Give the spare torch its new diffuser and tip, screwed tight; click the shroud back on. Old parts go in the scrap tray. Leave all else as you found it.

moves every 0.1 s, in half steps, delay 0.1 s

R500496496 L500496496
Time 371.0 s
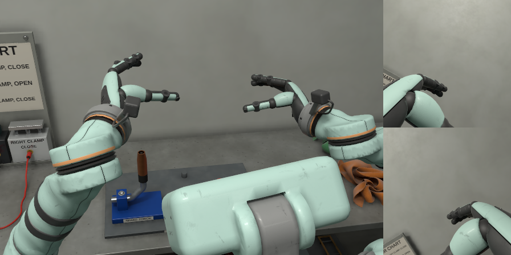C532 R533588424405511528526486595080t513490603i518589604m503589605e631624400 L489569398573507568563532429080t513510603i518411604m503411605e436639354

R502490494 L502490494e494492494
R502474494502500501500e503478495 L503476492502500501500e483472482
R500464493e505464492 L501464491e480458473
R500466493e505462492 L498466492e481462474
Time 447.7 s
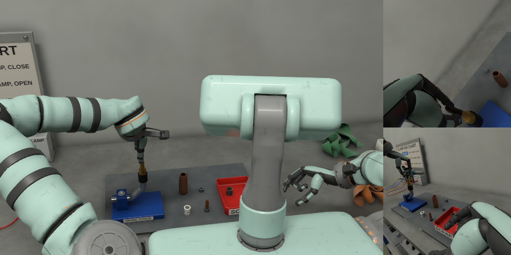C532 R566665440431564466456500590025t513513604i513566605m505537562e661643384 L472654463500600500505500400004t513473605i513450606m506463562e417590394

L499498497t500495500i500503499
Lt500494500
Lt500495498i501509497
L499498497t501492497i502513496m500500498
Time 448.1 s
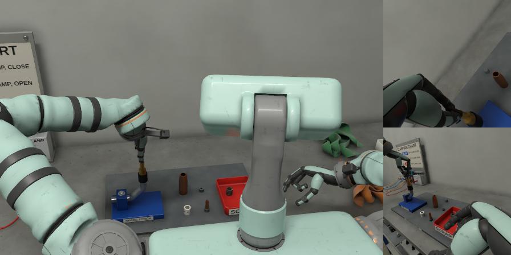C532 R566665440431564466456500590025t513513604i513566605m505537562e661643384 L473654464500600500505500400000t512470606i513452607m506463562e417590394

L501498498500476500500t501491496i502514495m500500497
L500498496500434500500t501489496i502512496
L500498496500406500500t502489496m500500497
L503496495502396501500
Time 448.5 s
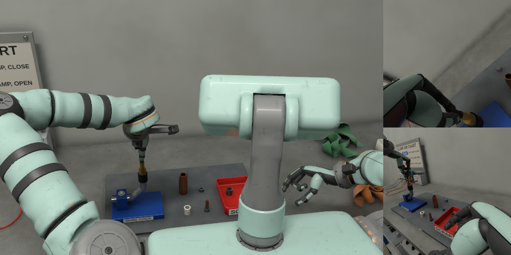C532 R566665440431564466456500590025t513513604i513566605m505537562e661643384 L472654464501600499537499407000t512471605i514455606m506463559e421588398

L500496496501392503500
L500498496501394503500m500500497
L502496497501396503500
L502496497502394501500
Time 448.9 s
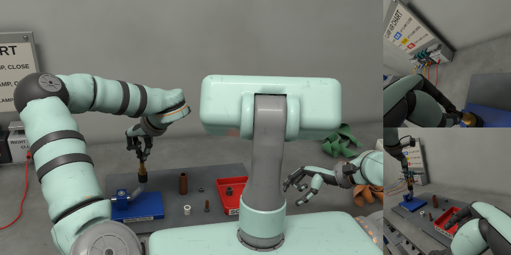C532 R566665440431564466456500590025t513513604i513566605m505537562e661643384 L472654464500600500593500463000t512471605i514455606m506463556e438584409

L502498497502394501500i502509497m500500498
L504498498500394500500
L503496499500396500500
L501498498500396500500t505489497m500499498
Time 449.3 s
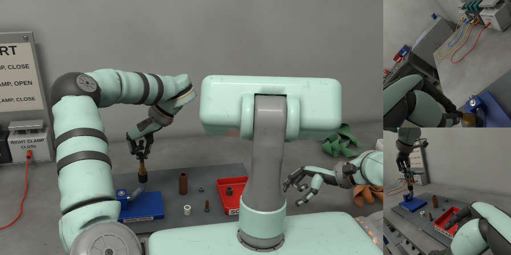C532 R566665440431564466456500590025t513513604i513566605m505537562e661643384 L472654463500600500591500542000t511471604i515455606m506463554e451587416

L501498498500396500500
L500498500500394500500e493546519
L500498500500394500500
L499498502500394500500
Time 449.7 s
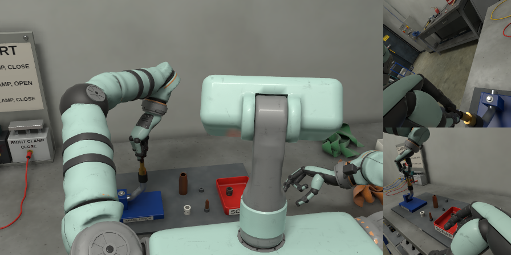C532 R567665440431564467456500590025t513513604i513566605m505537562e661643384 L473654463500600500533500594000t512470605i515454606m506462552e452595421

L499498502500394500500
L497500501500396500500
L496500500501394498500
L496500500501394498500
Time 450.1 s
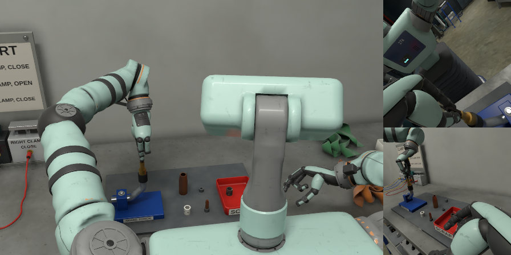C532 R567665440431564467456500590025t513513604i513566605m505537562e661643384 L473654464499600500456500590000t513470605i515454606m506462552e440606420

L496500500501394498500
L494500498501394498500
L495500497501392498500e425544442
L495500497499392497500
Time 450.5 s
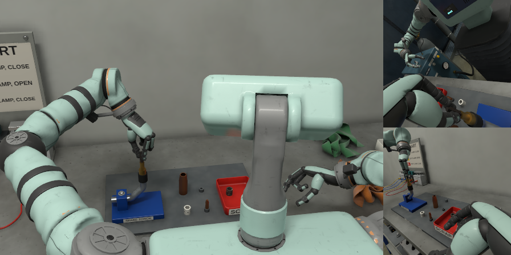C532 R567665440431564466456500590025t513513604i513566605m505537562e661643384 L473654464498600500405498530000t513470605i515454606m506462552e422617411

L495498497500394496500
L495498497501394498500t505489496
L496498495502418497500
L498498496502462497500
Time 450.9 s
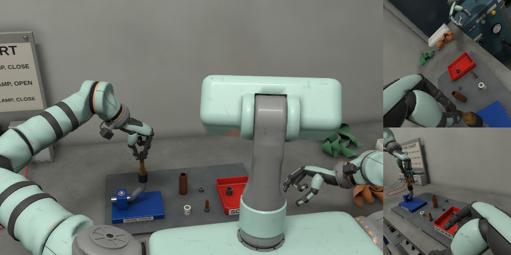C532 R567665440431564466456500590025t513513604i513566605m505537562e661643384 L473654464499600500411499454000t513470605i515454606m506462552e409620398

L498498496501490498500
hold
hold
Lt502494499i500505499
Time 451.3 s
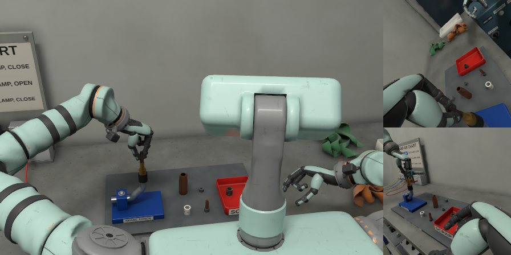C532 R566665440431564466456500590025t513513604i513566605m505537562e661643384 L473654464500600500416500445000t513471604i515454606m506462552e408620396

Lt499500500i500499500
Lt500501500
Lt500502500i500498501
Lt501502500
Lt501503500i500497500
Lt500508500i499489499m500501504
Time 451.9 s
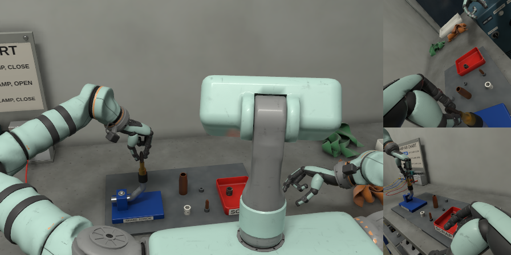C532 R566665440431564466456500590025t513513604i513566605m505537562e661643384 L473654464500600500416500445004t513473605i515451607m506462552e408620396

Lt500510500i498485497m500501505
Lt500507499i499490498m500500505
Lt500502500i499497500m500500505
L499498497t500499500m499500505
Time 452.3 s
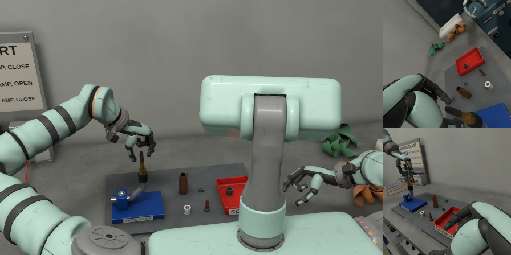C532 R566665440431564466456500590025t513513604i513566605m505537562e661643384 L473654464500600500416500445018t513482604i513439605m506463557e408620396

hold
L499498497500522500500i500501500
L499498497499564502500m500500501
L498498499499590502500
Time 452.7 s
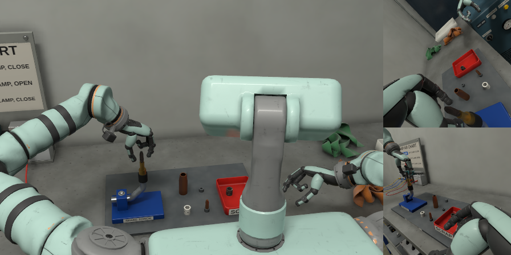C532 R566665440431564467456500590025t513513604i513566605m505537562e661643384 L473654463500600500409500458016t513481605i513440606m505463561e408620396

L500498500500598500500
L501498498500600500500
L502496497500598500500
L502494497499598502500
